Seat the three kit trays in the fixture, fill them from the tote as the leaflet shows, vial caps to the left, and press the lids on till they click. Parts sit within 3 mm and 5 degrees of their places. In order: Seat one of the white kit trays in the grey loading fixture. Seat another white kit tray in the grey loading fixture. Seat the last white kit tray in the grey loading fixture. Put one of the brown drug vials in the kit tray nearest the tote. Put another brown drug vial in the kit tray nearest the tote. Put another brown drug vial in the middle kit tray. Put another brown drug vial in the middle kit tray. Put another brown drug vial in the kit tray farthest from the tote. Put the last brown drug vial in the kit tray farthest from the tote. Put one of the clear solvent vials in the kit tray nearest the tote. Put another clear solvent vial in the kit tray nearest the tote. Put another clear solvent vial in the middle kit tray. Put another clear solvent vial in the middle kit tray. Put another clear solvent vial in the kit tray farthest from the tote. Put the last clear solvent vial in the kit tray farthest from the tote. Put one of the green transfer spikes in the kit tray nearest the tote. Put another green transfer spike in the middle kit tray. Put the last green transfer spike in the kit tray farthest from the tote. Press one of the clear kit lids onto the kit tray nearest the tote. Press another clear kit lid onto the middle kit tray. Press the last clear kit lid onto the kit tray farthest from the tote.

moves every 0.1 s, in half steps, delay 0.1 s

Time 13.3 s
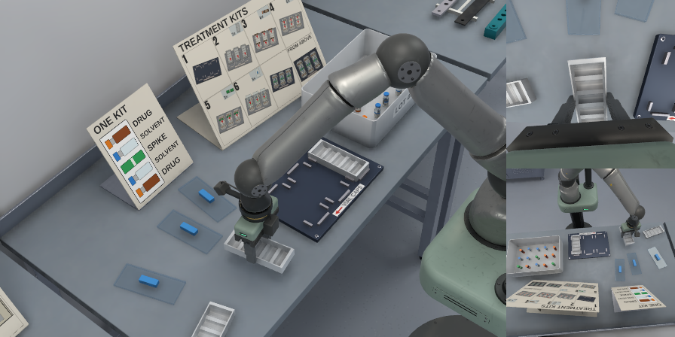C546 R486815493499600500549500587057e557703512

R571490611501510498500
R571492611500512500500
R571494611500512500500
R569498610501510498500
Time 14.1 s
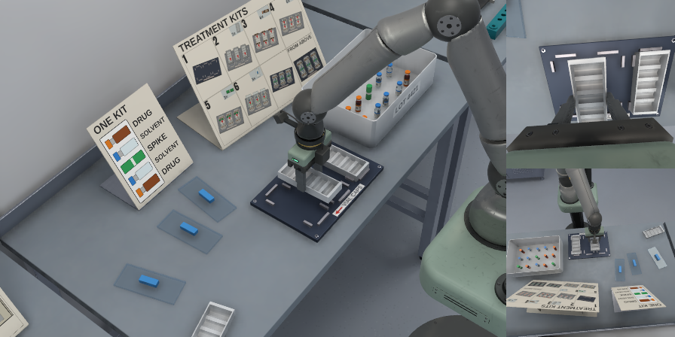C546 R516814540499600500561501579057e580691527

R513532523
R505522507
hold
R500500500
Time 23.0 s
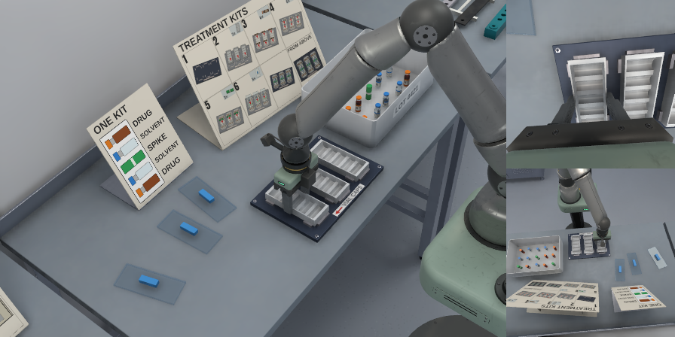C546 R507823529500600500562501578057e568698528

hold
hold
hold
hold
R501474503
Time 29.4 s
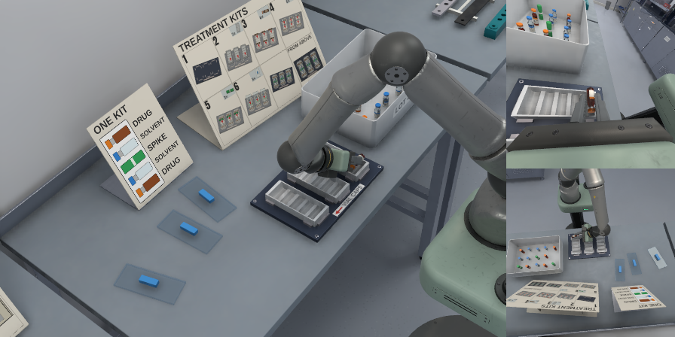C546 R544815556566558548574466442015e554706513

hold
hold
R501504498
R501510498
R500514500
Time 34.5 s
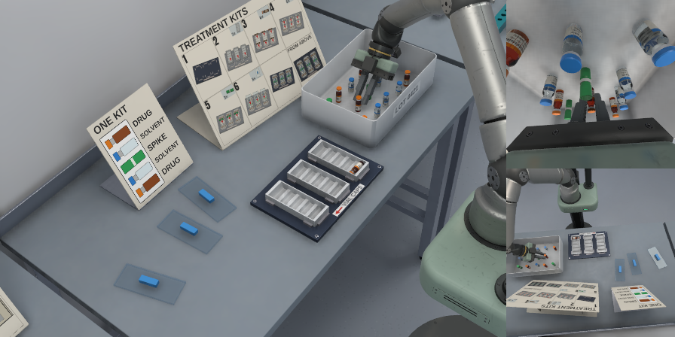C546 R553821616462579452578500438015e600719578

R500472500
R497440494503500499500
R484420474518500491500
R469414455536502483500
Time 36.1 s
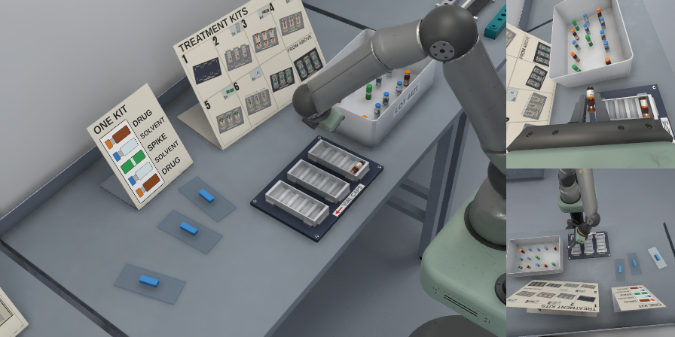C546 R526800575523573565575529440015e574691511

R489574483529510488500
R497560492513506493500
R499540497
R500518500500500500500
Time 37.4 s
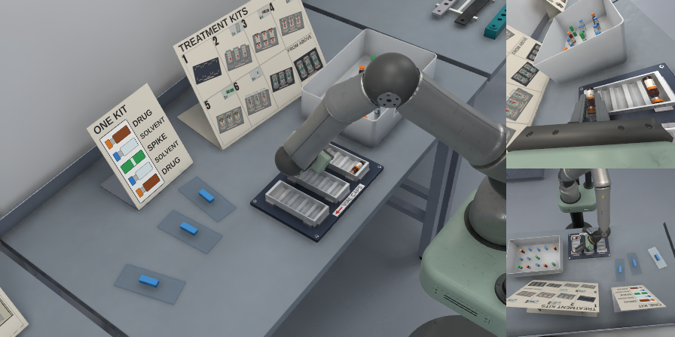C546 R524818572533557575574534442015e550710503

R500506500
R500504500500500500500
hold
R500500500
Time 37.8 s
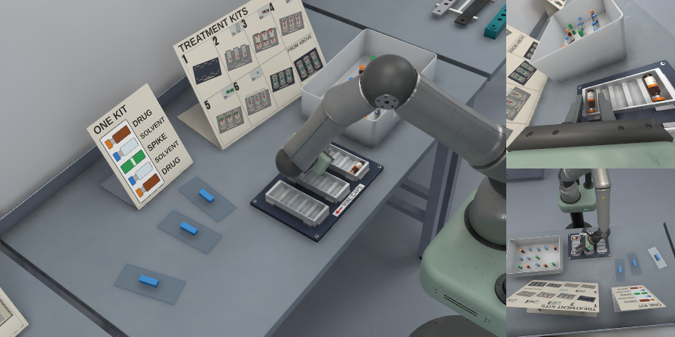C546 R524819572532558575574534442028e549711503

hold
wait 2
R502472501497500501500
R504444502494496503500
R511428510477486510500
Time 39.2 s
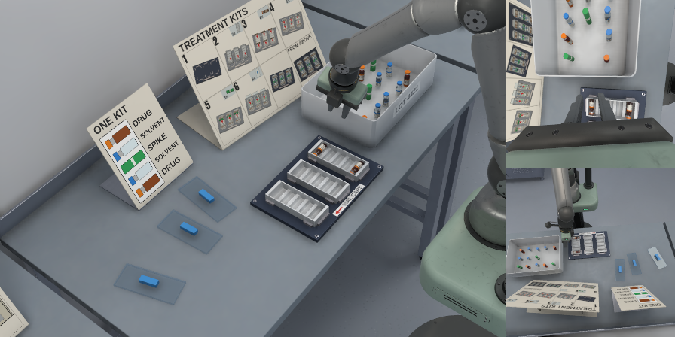C546 R536798582495597525584518448028e594685522

R542508536443482518500
R545514535439482518500
R545522535436484519500
R541534530440488516500
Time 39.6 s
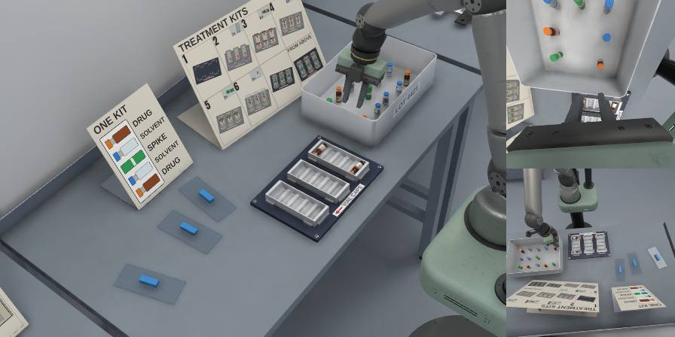C546 R545798590481597482589508454028e598689540

R537550528449490512500
R528558519462492507500e507574599
R515552510480496503500e506552562
R507536504e499526529
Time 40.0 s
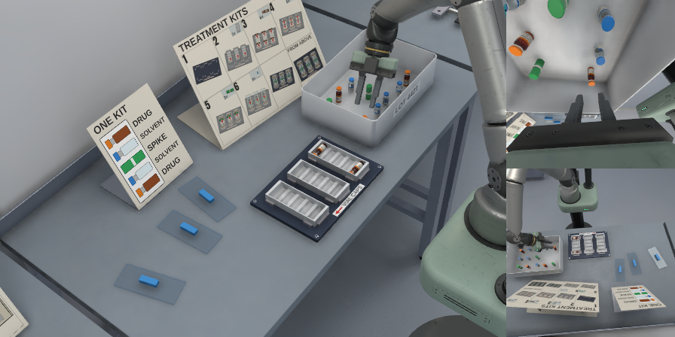C546 R553808596476581446592501460028e599704564

R503518499500500500500e497508510
R500506500e499502502
hold
hold
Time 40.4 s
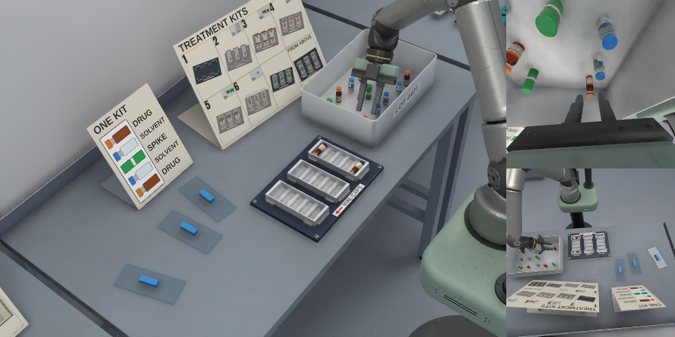C546 R554813596476579444592500460028e599708568

R500512500
R500526500
R500534500
R500532500
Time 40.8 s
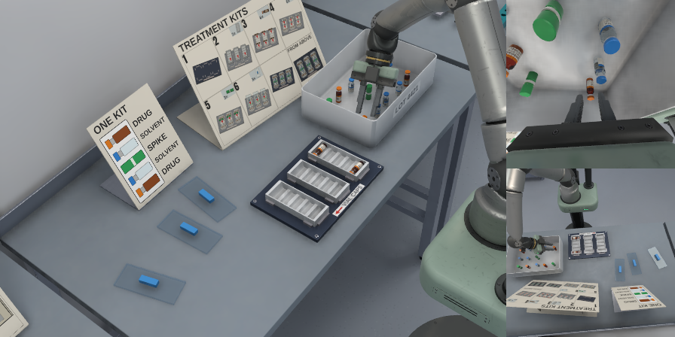C546 R554816596476579444592500460028e599709569

R500522500
R500514500
hold
hold
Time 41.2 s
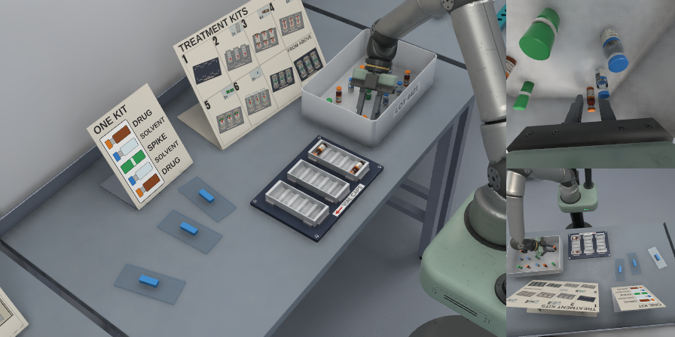C546 R554821596476579444592500460028e598712571

R500500500500500500483
hold
hold
hold
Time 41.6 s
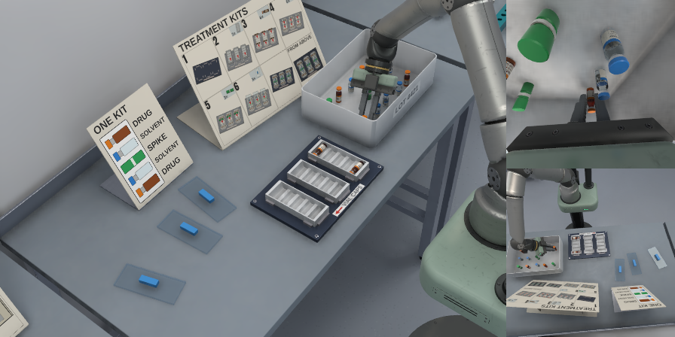C546 R554821596476579444592500460015e598712572

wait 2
R500476500
R498446499503500499500
R497416492511502492500
R493400483523504482500
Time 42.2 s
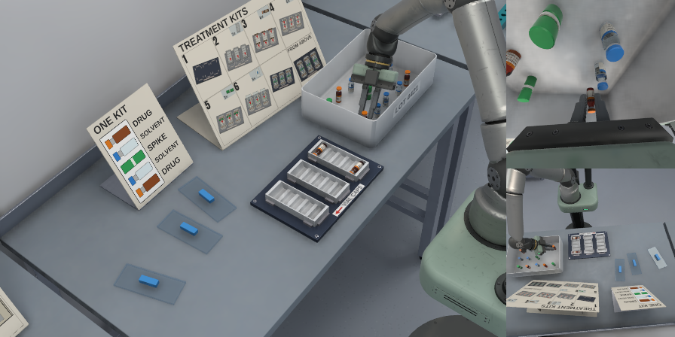C546 R554816596476580444592500460014e599709569

R487404469534506473500
R482424452543506464500
R476450438547504461500
R471472426546504459500
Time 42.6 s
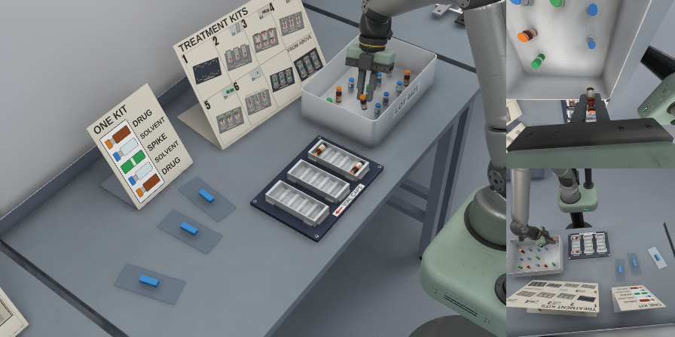C546 R551796590491594467589493455014e597692545

R470496424544502458500
R467514424544500458500
R467526424544500458500
R467532424544498458500
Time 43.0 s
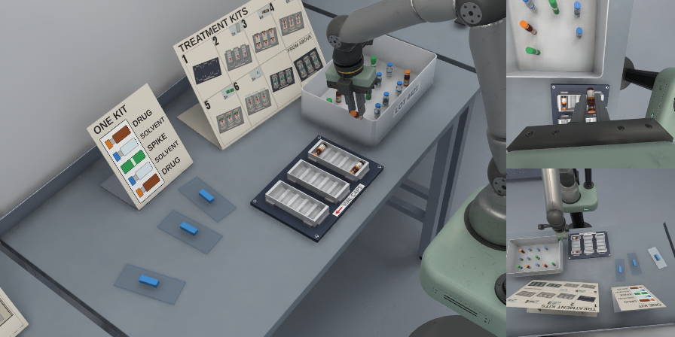C546 R545794573521598501585482450014e592686526

R469536425543496457500
R470536428541496456500
R469540425541494456500
R467544424536492460500e387572462
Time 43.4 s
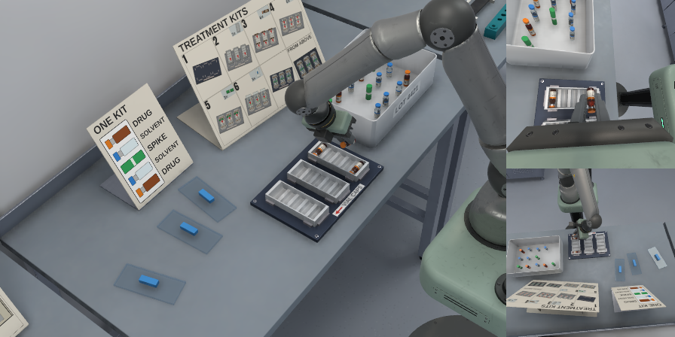C546 R538801557550581531579472445014e572693519

R471542431525494470500
R478540443515496481500
R485536459
R491532478501500498500
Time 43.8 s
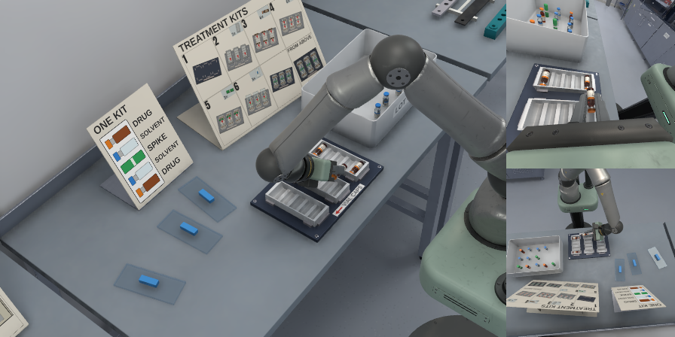C546 R532810542565558549574466442014e552707510

R497518492
hold
hold
hold
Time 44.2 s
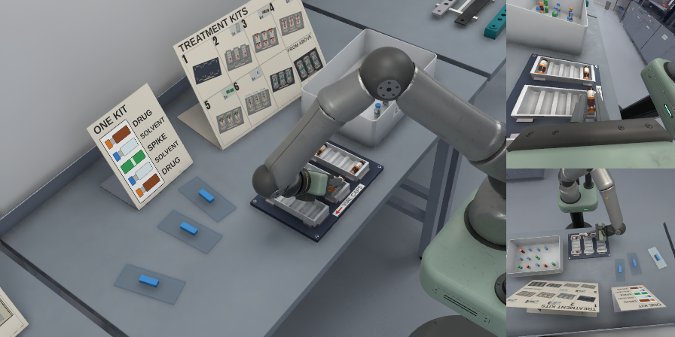C546 R531815538565558549574466442014e549711509

R500506500
R500510500
R500514500
R500518500
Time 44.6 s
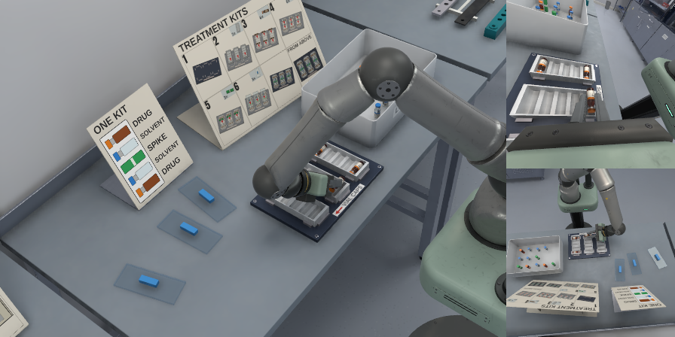C546 R531816538565558549574466442014e548711509

R500516500
R500510500500500500514
R500506500
hold
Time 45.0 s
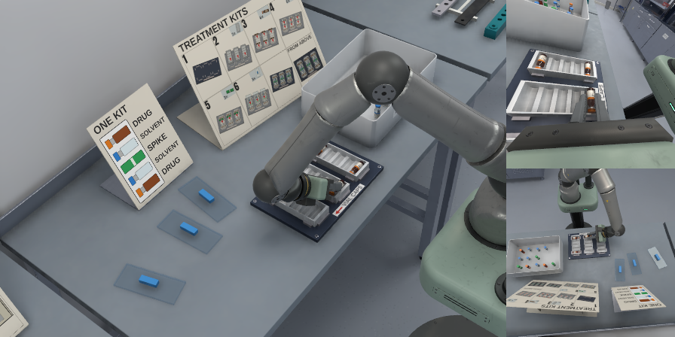C546 R531819538566558549574466442020e547713509

hold
hold
hold
R502474510
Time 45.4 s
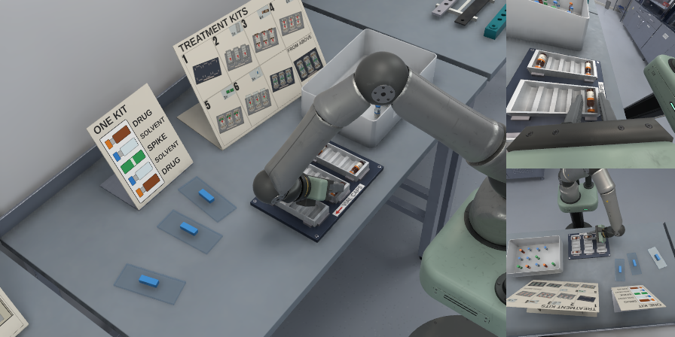C546 R531819538565558549574466442028e547713509

R503450524498502504500
R508442558491508513500
R511446591481516524500
R515456607473522535500
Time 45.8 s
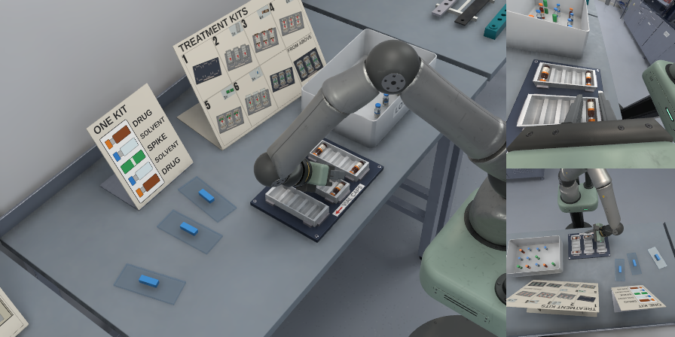C546 R531811545564562546574467441028e553707512

R515468605468526544500
R515474602466526548500
R515478602465524550500
R513480601466522552500
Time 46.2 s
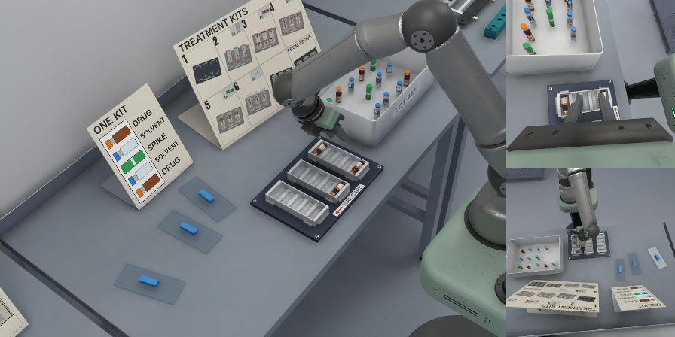C546 R534803568547587517571475434028e571696527

R512482603468522553500
R512482603468520553500e567504575
R512486603470518554500
R512490603470518554500
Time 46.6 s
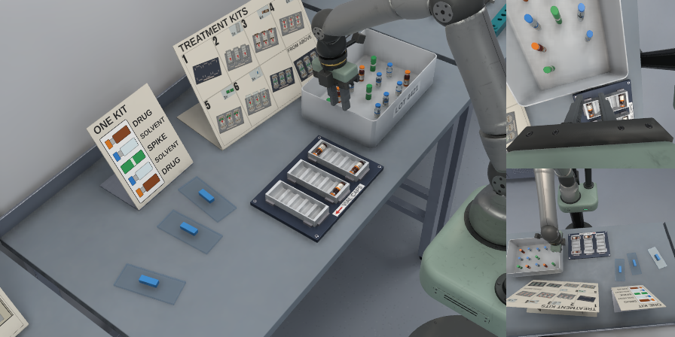C546 R537799590510599489567485428028e586694542

R510500602471516555500
R507516603472514553500
R507532599474510550500
R506552575483506536500
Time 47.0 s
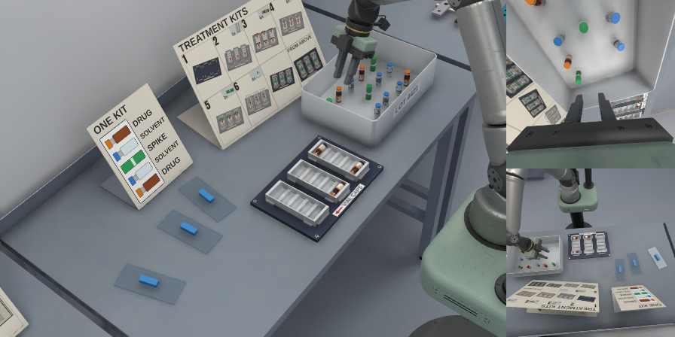C546 R540798614468590470562496422028e598703562

R505564547491504522500
R498558521
R498546508
R500524500
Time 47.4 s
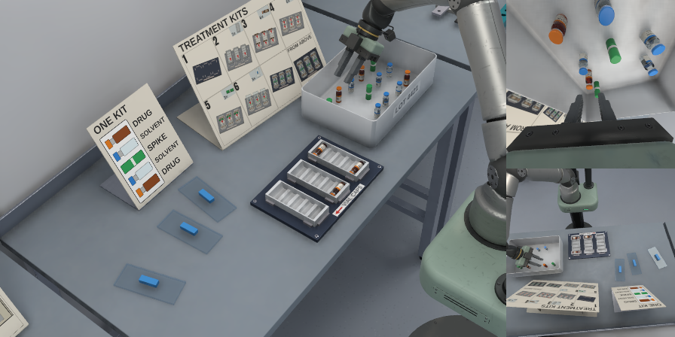C546 R541810626451579463560500420028e603717577

hold
hold
hold
R498514499
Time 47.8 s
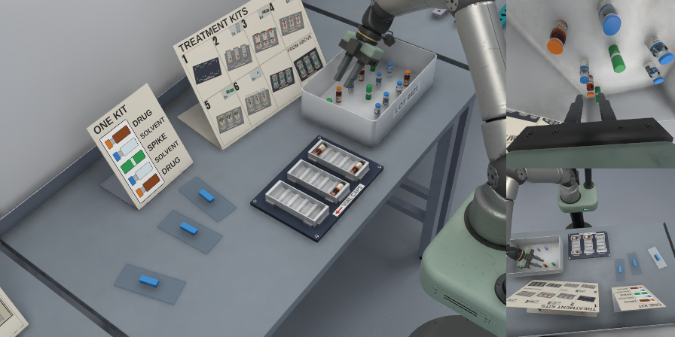C546 R541813626451579464560500420028e603718578

R498528499
R500534500
R500532500
R500524500
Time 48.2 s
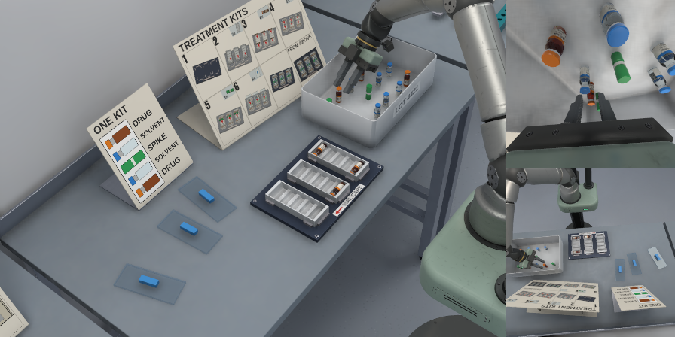C546 R541819626451579464560500420028e602721580

R500514500
hold
hold
R500500500500500500482
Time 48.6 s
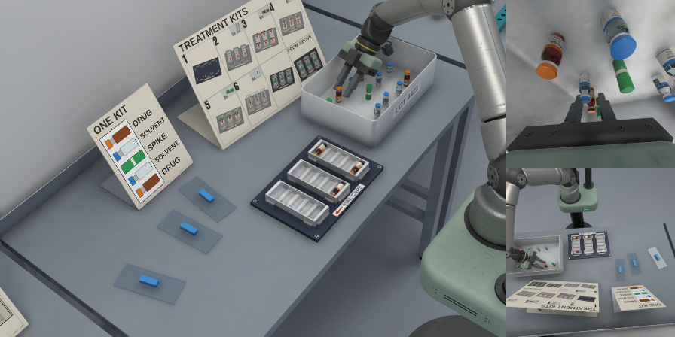C546 R541821626451579464560500420028e602723581

hold
hold
hold
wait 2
R501472498
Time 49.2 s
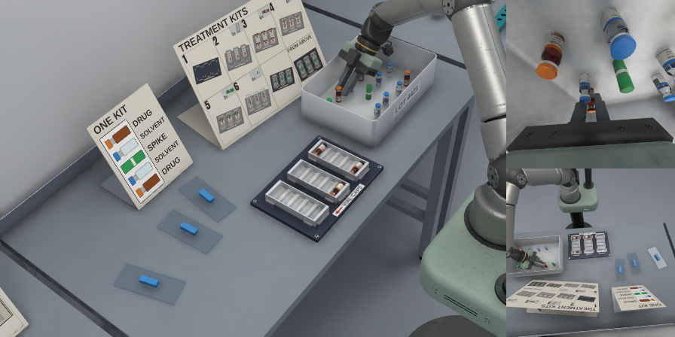C546 R541821626451579463560500420015e602723581

R498440495501500498500
R492410480514498487500e495430444
R484398462528494476500
R472410441543492466500
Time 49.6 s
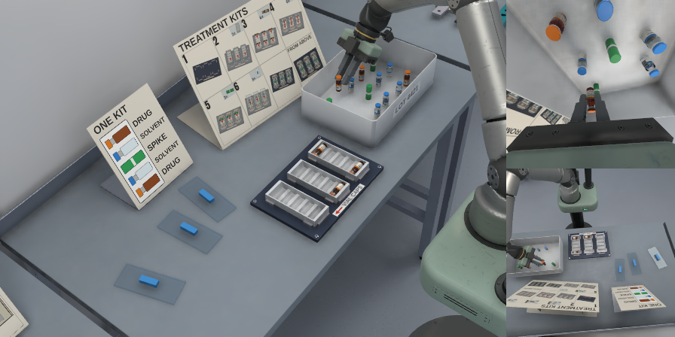C546 R540807623456584469561502421015e602714575

R467438429550494460500
R464462421552496460500
R465476416552496460500
R464490418552498461500e458466395
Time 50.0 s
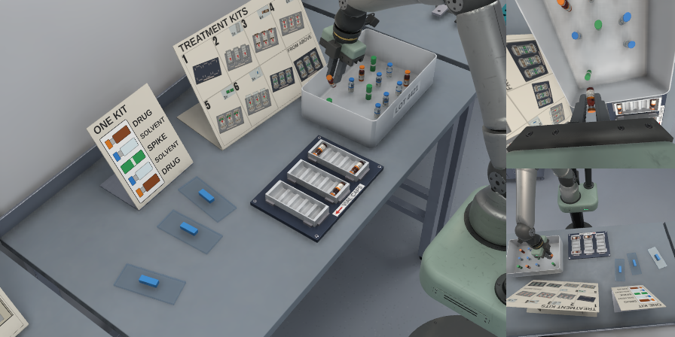C546 R533794607484599502566513426015e593694547

R464498421550500465500e457482410
R464506421551502468500e448496417
R462510417553504467500
R462514417555504468500
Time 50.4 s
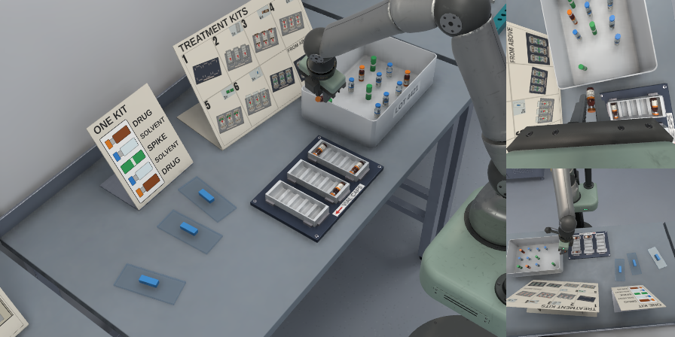C546 R525794589509592539570522432015e583689526

R459518414557506469500
R458526406553508471500
R454540397543506477500
R458552404530504486500
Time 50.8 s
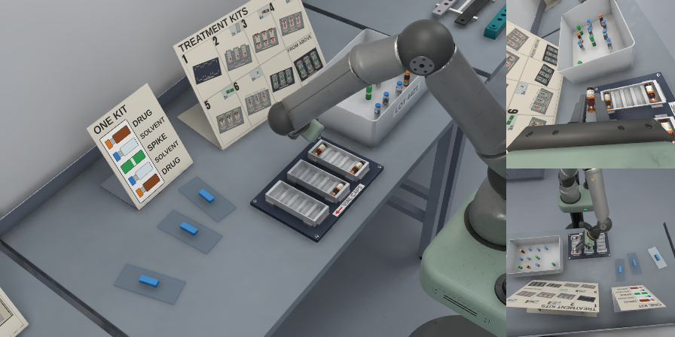C546 R516799569529566570573532440015e565697509

R469560425
R480562451
R490552477
R497536492500500500500
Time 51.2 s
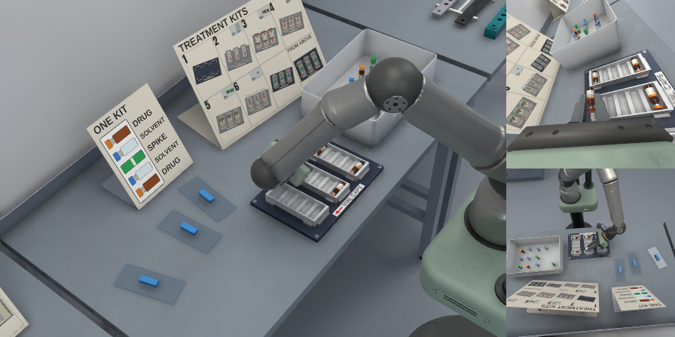C546 R510811555532557575574534442015e551709499

R501516498
R500504500
hold
hold
R500504500
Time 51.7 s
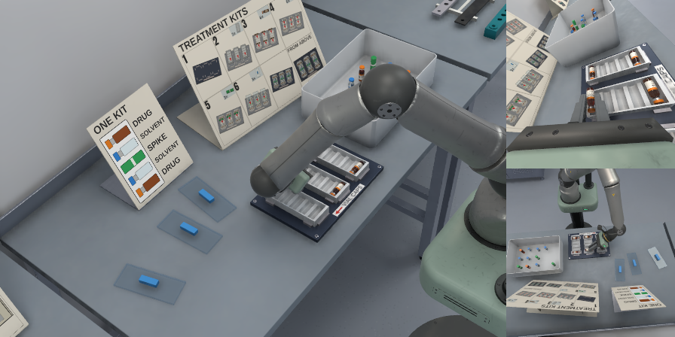C546 R510815555532557575574535442015e548712498

R500510500
R500516500
R500518500
R500516500
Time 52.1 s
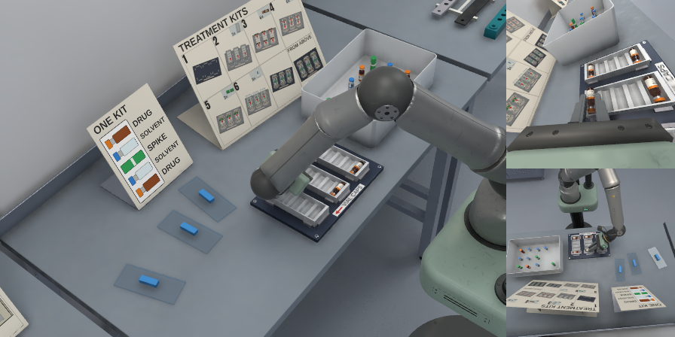C546 R510817555532557575574535442015e547713498

R500510500500500500513
R500504500
R500502500
hold
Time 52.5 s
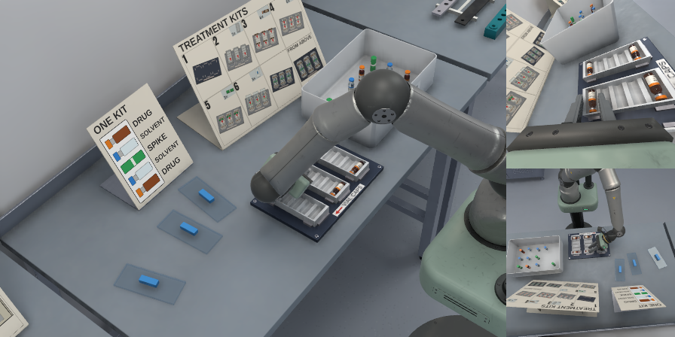C546 R510819555532557575574535442028e546715498

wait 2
R501472503
R504442509497502501500e532460517
R517420532488506505500
R531416557479512510500
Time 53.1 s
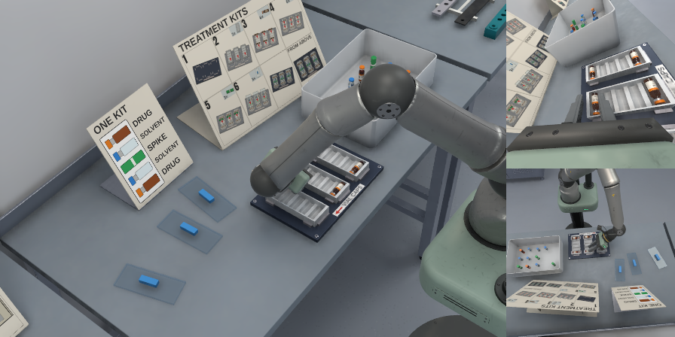C546 R510813555532558575573534441028e549711499

R544432579470520518500
R552454595461526527500
R555474603459530535500
R556486601462532539500
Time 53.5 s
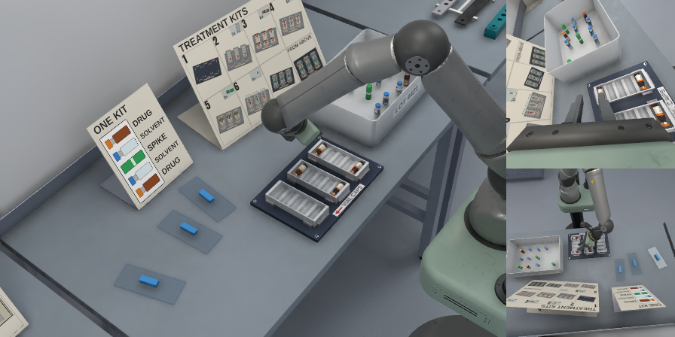C546 R519799572532577555560528425028e566697513

R555496598464532542500
R554500600468532544500
R554502600472534549500
R555504598476536551500
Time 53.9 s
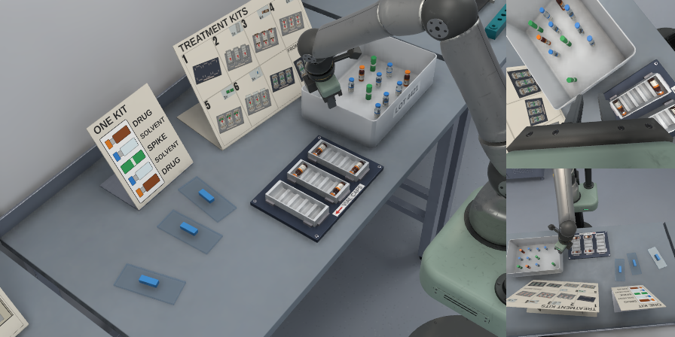C546 R531797594514596525531520407028e580692529

R555504598481538553500
R552504599485540555500
R552508599491540556500
R550512598496540556500e583518570
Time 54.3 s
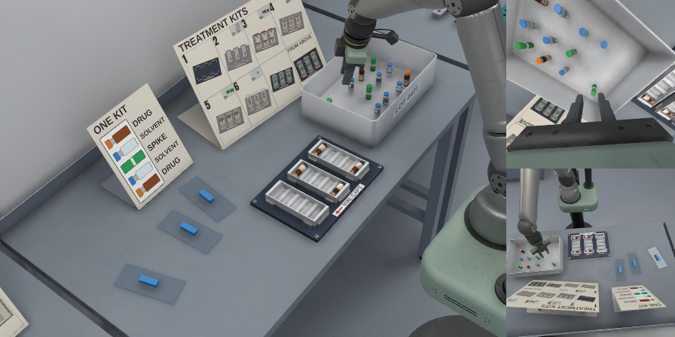C546 R543798616480597511497510401028e593692543

R551522596500538552500
R551532596503534547500
R538544578501524532500
R527552557502514517500
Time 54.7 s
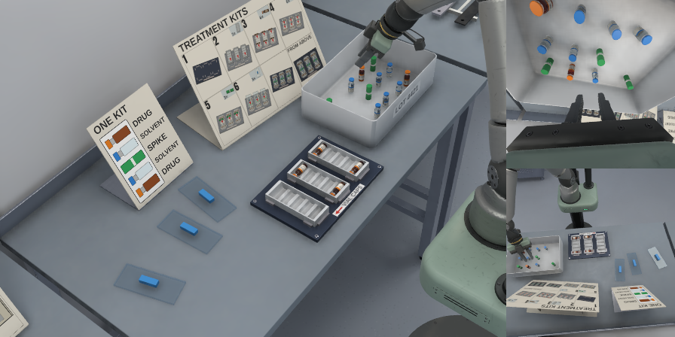C546 R555802638449583521466502406028e610698559

R513552531503504508500
R505542512501500503500
R499524502
hold
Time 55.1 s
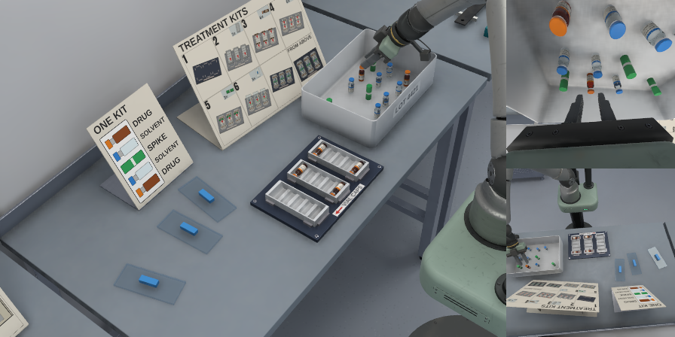C546 R559812646444579525460500408028e617706569

hold
hold
R501514498
R501526498
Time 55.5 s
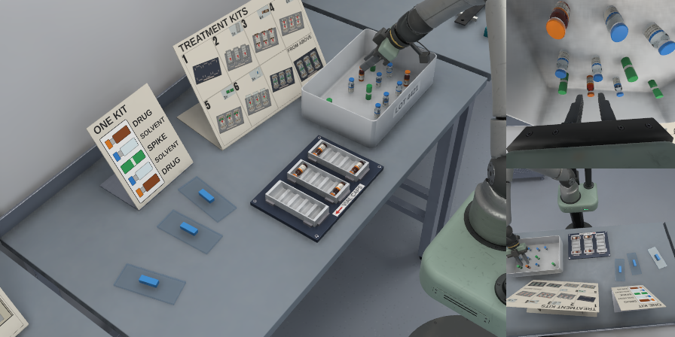C546 R559813646444579525460500408028e617706569

R500532500
R500530500
R500524500
R500514500
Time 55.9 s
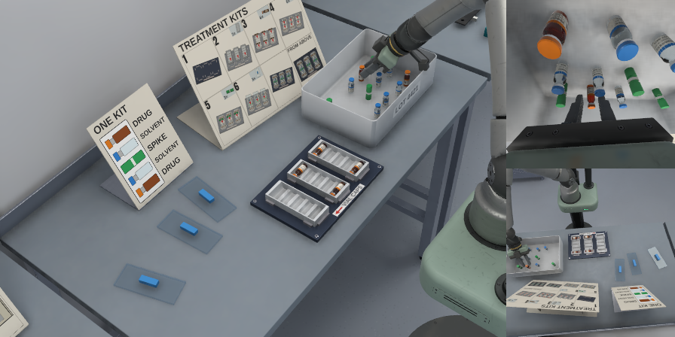C546 R559820646444579524460500408028e618710573

R500506500
hold
hold
R500500500500500500483
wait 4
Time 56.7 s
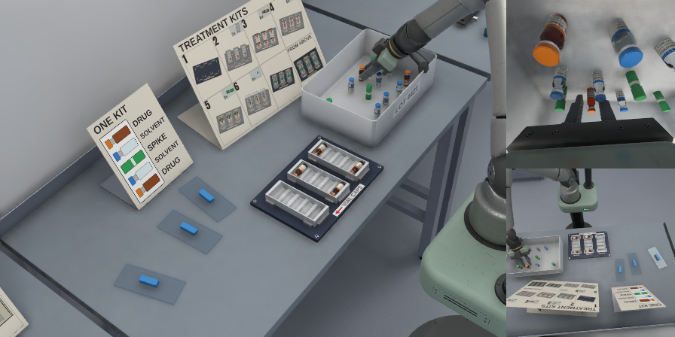C546 R559821646444579524460500408028e618711574

hold
hold
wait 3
R501472498
R499440497
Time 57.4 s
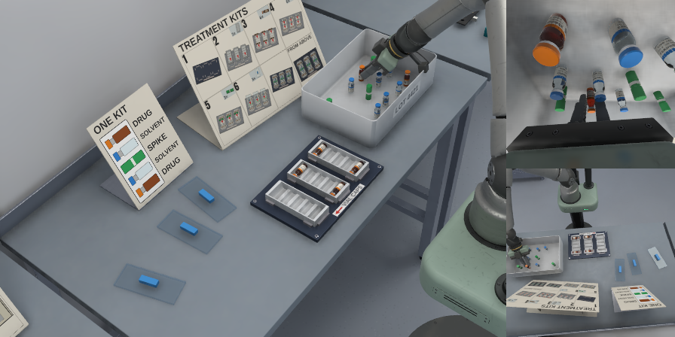C546 R559821646444579524460500408015e618711574

R496410487497496496500
R491394475494490490500
R483392451487482482500
R475406426483474473500
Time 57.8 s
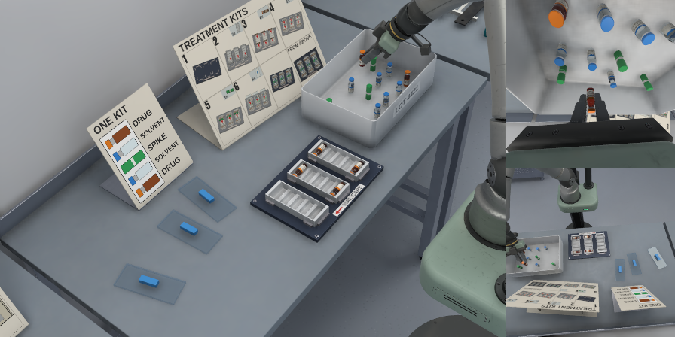C546 R558803643445581521463500407015e613701563

R468434405481466463500
R465464389480460456500
R461490383482456452500e452490466
R459508380485454451500e451496472
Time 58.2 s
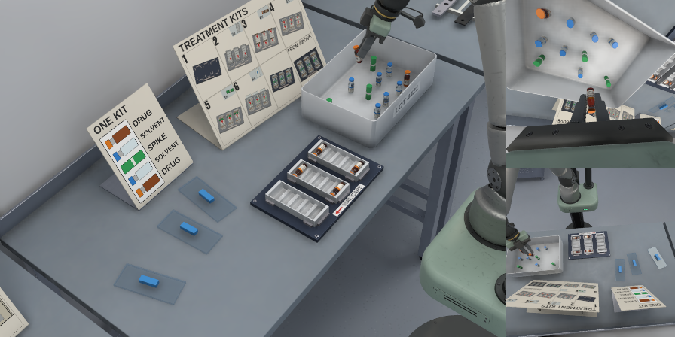C546 R552788624465594499486494401015e602693549

R458518381490454450500e444502473
R457522379493454449500
R457522379497452449500
R459522380501452451500
